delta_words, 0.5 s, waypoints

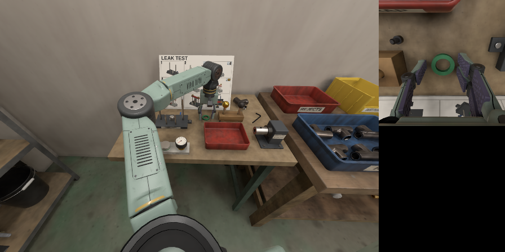R 95 461 579, 0 100 1, -100 0 4, 56. Base. Head -17 43. Camera 482, 0 68 73, 100 0 0

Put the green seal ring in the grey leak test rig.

R down 5 near 1 tipnear 1 E499500
